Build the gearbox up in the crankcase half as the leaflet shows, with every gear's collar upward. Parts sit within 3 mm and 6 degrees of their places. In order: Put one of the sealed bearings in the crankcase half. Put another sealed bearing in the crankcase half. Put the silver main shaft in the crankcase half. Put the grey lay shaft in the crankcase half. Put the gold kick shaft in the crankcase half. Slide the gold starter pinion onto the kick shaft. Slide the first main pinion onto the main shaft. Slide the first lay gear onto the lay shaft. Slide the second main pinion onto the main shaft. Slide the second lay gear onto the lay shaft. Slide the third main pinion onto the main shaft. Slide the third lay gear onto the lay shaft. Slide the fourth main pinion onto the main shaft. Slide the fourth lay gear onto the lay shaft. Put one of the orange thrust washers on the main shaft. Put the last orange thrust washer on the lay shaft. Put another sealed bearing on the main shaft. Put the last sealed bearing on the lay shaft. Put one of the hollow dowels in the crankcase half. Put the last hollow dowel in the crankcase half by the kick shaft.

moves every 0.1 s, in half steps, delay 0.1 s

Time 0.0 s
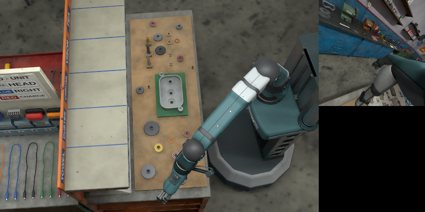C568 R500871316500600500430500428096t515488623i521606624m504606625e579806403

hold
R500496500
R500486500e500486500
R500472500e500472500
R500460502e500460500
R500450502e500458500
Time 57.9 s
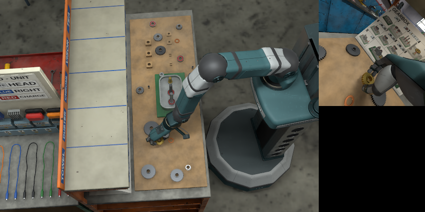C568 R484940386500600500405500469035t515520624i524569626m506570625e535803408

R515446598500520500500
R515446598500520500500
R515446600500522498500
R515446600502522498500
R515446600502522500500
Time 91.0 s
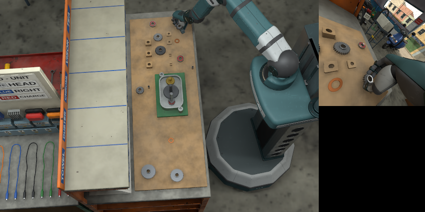C568 R509951545500600500437500578024t515525624i524563625m506564625e555819494

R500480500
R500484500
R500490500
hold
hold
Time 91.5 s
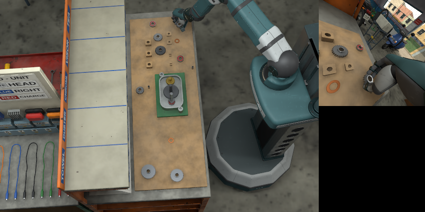C568 R509947545500600500437500578024t515525624i524563625m506564625e555816493

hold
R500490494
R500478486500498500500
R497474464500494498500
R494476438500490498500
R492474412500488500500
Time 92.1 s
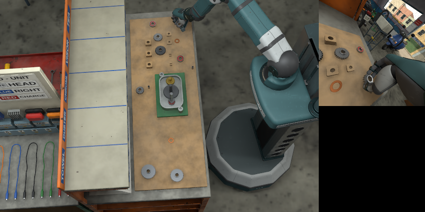C568 R509943541500600500436500576024t515525624i524563625m506564625e555812491

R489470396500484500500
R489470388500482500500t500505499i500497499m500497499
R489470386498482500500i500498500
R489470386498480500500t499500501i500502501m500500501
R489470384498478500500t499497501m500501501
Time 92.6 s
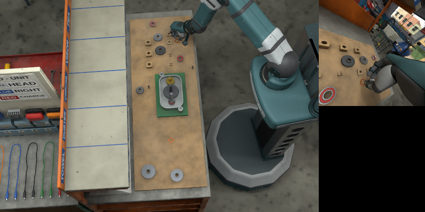C568 R506936516500600501426499567010t516534623i523558624m506560624e552800480

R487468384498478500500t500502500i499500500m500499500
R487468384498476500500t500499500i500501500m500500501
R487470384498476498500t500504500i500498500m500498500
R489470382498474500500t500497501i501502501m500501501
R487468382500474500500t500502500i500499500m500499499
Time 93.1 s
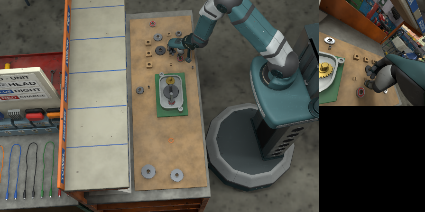C568 R503928488500600500414500551012t515533623i523559625m506560625e550790464

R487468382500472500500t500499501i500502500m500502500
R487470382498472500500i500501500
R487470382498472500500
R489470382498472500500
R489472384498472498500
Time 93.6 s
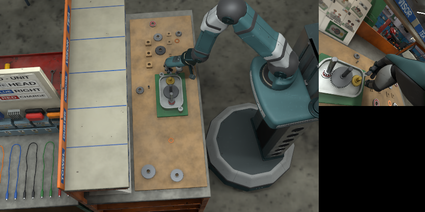C568 R501920459500600501404500528013t515533625i523561625m506561625e551782448

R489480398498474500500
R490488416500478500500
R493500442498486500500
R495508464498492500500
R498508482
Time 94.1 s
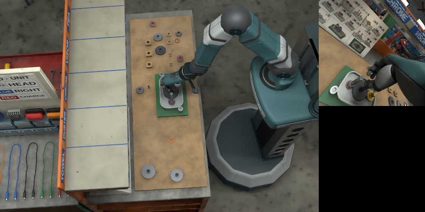C568 R498916437500600501400500508013t515533625i523561625m506561625e552778436

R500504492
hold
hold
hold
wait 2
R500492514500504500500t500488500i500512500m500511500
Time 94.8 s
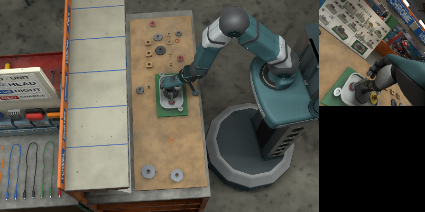C568 R498917435500600500400500507013t515533625i523561625m506561625e551779435

R503488532500508500500t500485500i500515500m500515500
R506496564500516500500
R508510592500524500500
R509522610500528500500
R509530616500530500500
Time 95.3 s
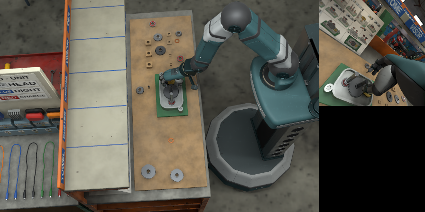C568 R499916446500600500402500518042t515519625i523575625m506576625e552779440

R509534618500530500500
R511536620502528500500
R511534622502528500500
R513534622502528500500
R513534620502526500500
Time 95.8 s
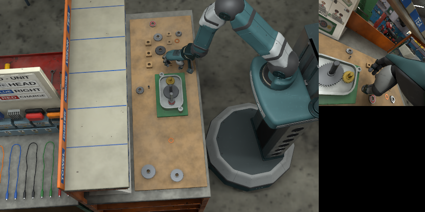C568 R502925475500600499409500542043t515518625i523576625m506576625e549786457

R513534620502524500500
R511534620502524500500
R513534620500524500500
R513534620500522500500
R513534620502522500500
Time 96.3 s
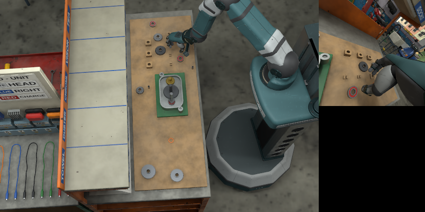C568 R504933504500600499421501561043t515518625i523576625m506576625e550796474

R513534618502520500500
R513532610502518500500
R510528584502512500500
R505524554502508500500
R503514526
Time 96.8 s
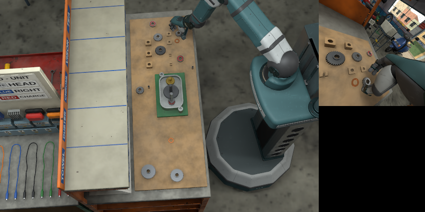C568 R507942531501600499432501573043t515518625i523576625m506576625e553808487

R502504510
hold
hold
hold
R502516502
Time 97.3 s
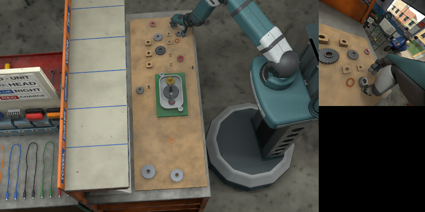C568 R508944534500600500433500574043t515518625i523576625m506576625e554810489

R502530502
R502536500
R500532500
R500526498
R500516500
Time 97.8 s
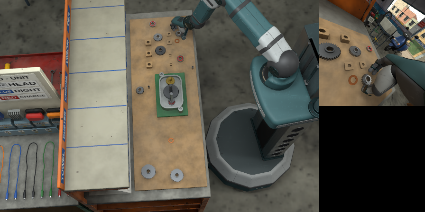C568 R508950534501600500433501574043t515518625i523576625m506576625e552815491

hold
Rt500507500i500495500m500494500
Rt500513500i500488500m500488500
Rm500488500
Rt500514499i500489500m500490500
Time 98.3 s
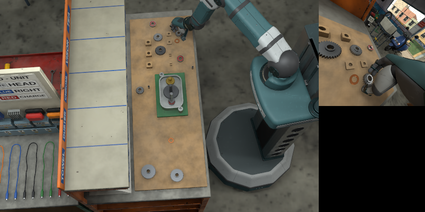C568 R508951534500600500433501574038t515519625i524571625m506571625e552817491

Rt501508498i500498499m500498499
R498506502t501511497i500498499m500498499
hold
R500504502t501511498i499497499m500497499
R500502500
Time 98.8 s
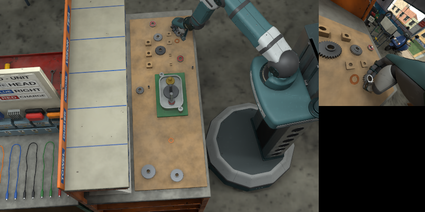C568 R508951534501600499433501574025t515525624i524565625m507564625e552817491

R500498500t501509498
R500494500i500496499
R500486502
R500480500
R500480500
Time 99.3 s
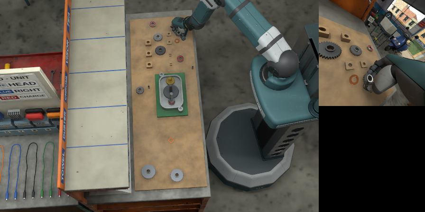C568 R508950534501600500433500574024t515526624i524565625m507565625e552816491

R500484500
R500490500
hold
hold
hold
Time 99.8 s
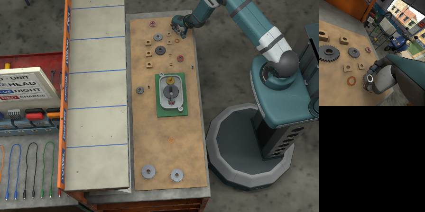C568 R508947534500600500433500574024t515526624i524565625m507565625e553813490

R500488494
R500478484500498500500
R497472462500494500500
R496474436500490500500
R492470412500486500500
R489468396500482500500
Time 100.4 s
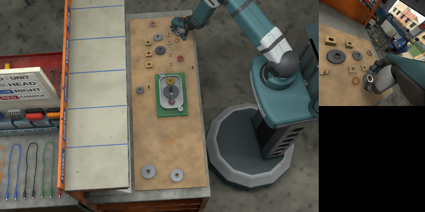C568 R507942527500600500430500571024t515526624i524565625m507565625e553807486

R489466386500480500500
R489466384500480500500
R489466384498478500500
R487466384498476500500
R487464382498476500500
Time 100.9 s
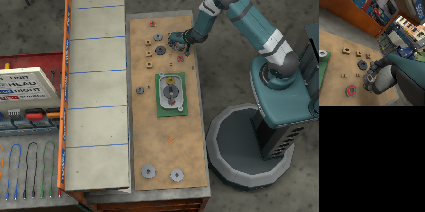C568 R505933500500600501419500558024t515526624i524565625m507565625e549796472

R487464382498474500500
R487466382498474498500
R487466382498472500500
R487464380498472500500
R489464380498470500500i499495499m500495498
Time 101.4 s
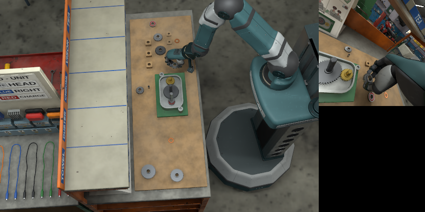C568 R502924471500600500408500538024t515526624i524565625m507565625e549786455

R489466380498470500500
R487468384498470500500
R487476396498474500500
R490488412498478500500
R494502440498486500500
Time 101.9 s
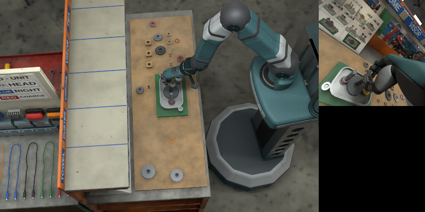C568 R499916443500600501401500514024t515526624i524565625m507564625e553779439

R495508464498492500500
R498506482
hold
hold
hold
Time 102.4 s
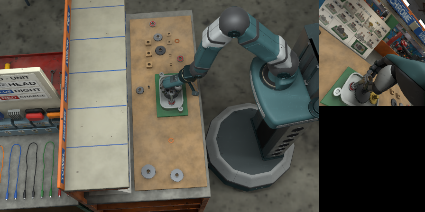C568 R498917435500600500400500507024t515526624i524565625m507564625e551779435

hold
hold
R500500500
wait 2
R498506502
R498510502
R498512502
R498510500
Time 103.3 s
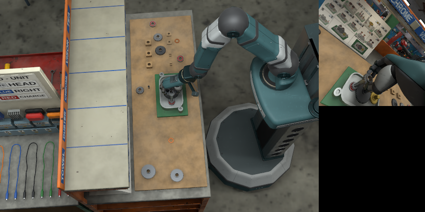C568 R498918435500600500400500507024t515526624i524565625m507564625e550780435

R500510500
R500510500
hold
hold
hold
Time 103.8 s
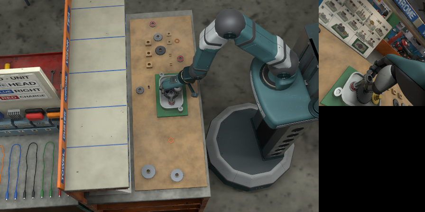C568 R498920435500600500400500507024t515526624i524565625m507564625e548782435

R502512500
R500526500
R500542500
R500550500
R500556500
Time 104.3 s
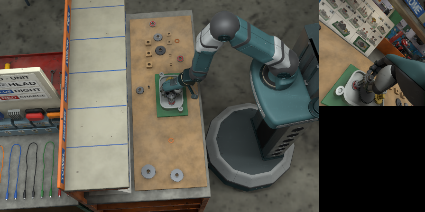C568 R498927435500600500400500507024t515526624i524565625m507564625e544786435

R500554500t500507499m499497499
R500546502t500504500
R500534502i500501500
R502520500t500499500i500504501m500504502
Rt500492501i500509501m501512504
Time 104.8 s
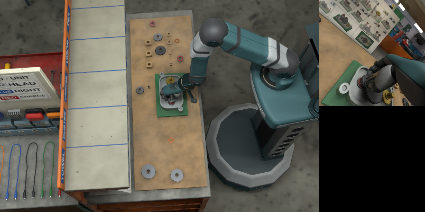C568 R497936435499600500400499507012t516533623i523561624m506558621e536796436

Rt499488501i500512501m501515505
Rt499488500m501516505
Rt500492500m500518506
Rt500497500m500519507
Rm500520507
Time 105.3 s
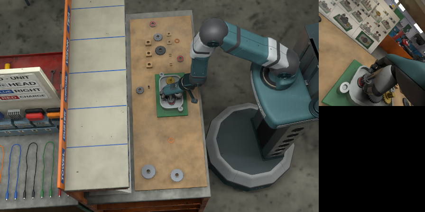C568 R498937435499600500400499507034t515520624i523573625m506563619e536797436

Rm500522507
Rm500523508
Rm500501501
Rm500492499
Rm500490498
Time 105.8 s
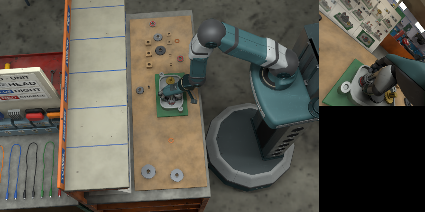C568 R498939435500600500400500507044t515519624i523573625m506582627e535798436

hold
hold
R500480500
R500458500
R500428500
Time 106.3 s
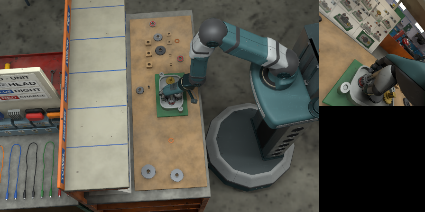C568 R498936435500600500400500507040t515519624i523573625m506574625e536797436

R502410500t500494500i500507500m500506500
R498408494500498500500t500482500i500519500m500518500
R496426482500494498500t500482500i500519500m500518500
R487462456500488498500
R476492429500482500500t500494500
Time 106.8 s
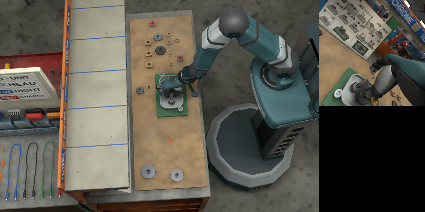C568 R497916433500600500400500505072t515504625i523591626m506591625e551780434

R470518409500478500500
R469530401500476500500
R471536397500476500500
R471536395500476500500
R469536395498478500500
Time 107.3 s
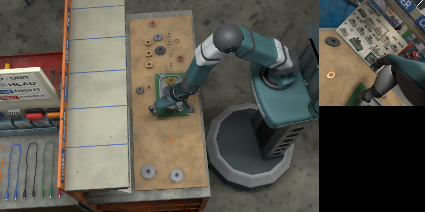C568 R489921410500600501401501485079t515500625i523593625m506593625e546784423

R469536395498480502500
R471536397498480502500
R471536397500480500500
R471536397500482500500
R471536397498484500500
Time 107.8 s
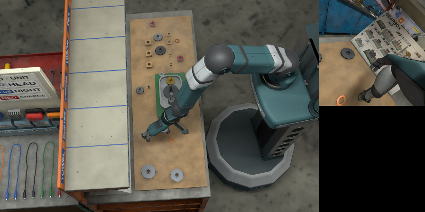C568 R481931384501600501406501467079t515500625i523593625m506593625e540795409

R471534397498484502500
R471534397498484502500
R471534401498486502500
R474534407498488500500
R480528430500490500500
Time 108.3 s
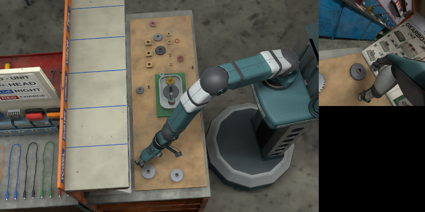C568 R473940359500600500411500454079t515500625i523593625m506593625e537809396

R489522456
R495512480498498502500
hold
hold
R500500500
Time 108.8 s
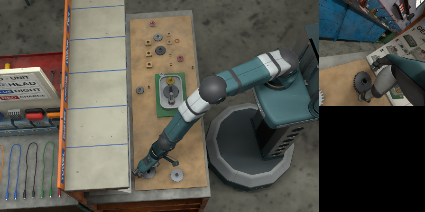C568 R471944351500600500413500451079t515500625i523593625m506593625e536817391

hold
hold
R500514502
R500528502
R500536502
R500534500
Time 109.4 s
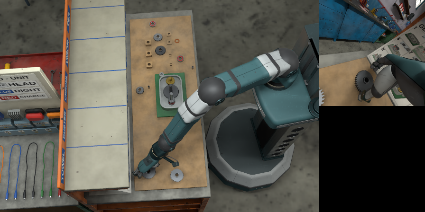C568 R471947351500600500413500451079t515500625i523593625m506593625e535819391

R500524500
R500514500
R500506500
hold
hold
Rt500505500i500494500m500494501
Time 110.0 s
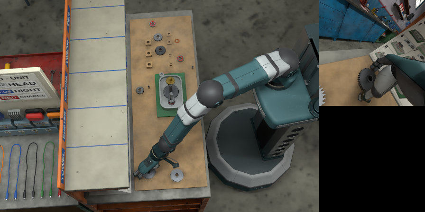C568 R471951351499600500413499451078t515500625i523593625m506593625e534823391

Rt500511500i500488500m500488501
hold
Rt500511500i500490500m500488500
Rt500499500i501500500m500495500
R502504502t500501500i500499500m500499500
Rt501506500i500498500m500498499
Rt501512500i499495500m500496499
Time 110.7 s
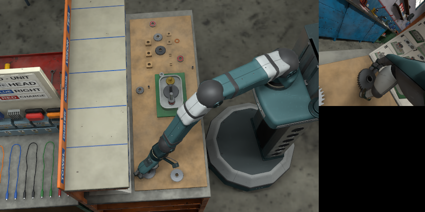C568 R471951351499600500413499451061t515507625i524583626m506584625e534823391

R502502500t501512500i499494500m500494499
R500498500t501512499i499493499m500494499
R500494500m500493499
R500486500
R500478500
R500478500
R500480500
